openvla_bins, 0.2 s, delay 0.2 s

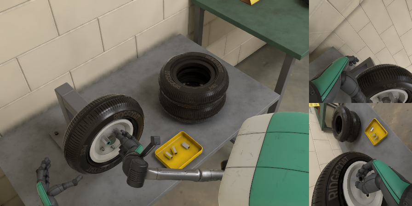R -117 105 1133, -65 -54 53, 47 25 85, 10, tips 15 34 124, 24 59 126, 6 58 125, -10 40 61, -21 39 55. L -294 211 1086, 48 -65 58, 87 33 -36, 96, tips 15 21 118, 21 -115 119, 4 -115 120, -13 -116 117, -28 -113 96. Base. Camera 1208, -4 -67 -74

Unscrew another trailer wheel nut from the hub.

128 128 129 186 176 80 0 128 128 128 128 128 128 128 128 128 128 129 127 128 129 127 128 128 128 128 128 128 255 128 128 128 128 128 128 128 128 128 128 128 128 128 128 128 128 128 128
